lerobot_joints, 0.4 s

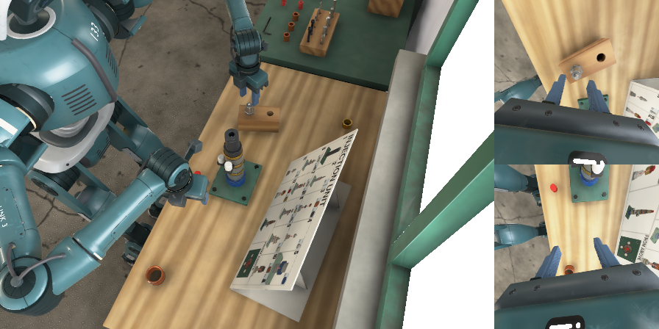R joints 82 44 -86 117 -91 82 -28, 387 -115 191, -3 17 -98, 98 18 0, 63. L joints 83 64 -97 118 -99 80 121, 390 271 135, 0 0 -100, 91 -41 0, 41. Torso joints 405. Base. Camera 682 -443 1032, -20 47 -86, 93 36 -2
{"right_j1.pos": 82.3, "right_j2.pos": 44.4, "right_j3.pos": -85.8, "right_j4.pos": 117.1, "right_j5.pos": -90.8, "right_j6.pos": 82.3, "right_j7.pos": -27.9, "right_grip.pos": 57, "left_j1.pos": 83.3, "left_j2.pos": 63.9, "left_j3.pos": -97.2, "left_j4.pos": 117.5, "left_j5.pos": -99.1, "left_j6.pos": 79.8, "left_j7.pos": 120.6, "left_grip.pos": 37, "t1.pos": 405.2, "forward.pos": 0.0, "left.pos": 0.0, "turn_left.pos": 0.0}

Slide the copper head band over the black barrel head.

{"right_j1.pos": 74.6, "right_j2.pos": 60.3, "right_j3.pos": -87.6, "right_j4.pos": 118.5, "right_j5.pos": -90.6, "right_j6.pos": 75.6, "right_j7.pos": -53.7, "right_grip.pos": 57, "left_j1.pos": 83.3, "left_j2.pos": 63.8, "left_j3.pos": -97.3, "left_j4.pos": 117.5, "left_j5.pos": -99.2, "left_j6.pos": 79.7, "left_j7.pos": 120.6, "left_grip.pos": 37, "t1.pos": 405.7, "forward.pos": -0.2, "left.pos": -0.1, "turn_left.pos": 0.0}
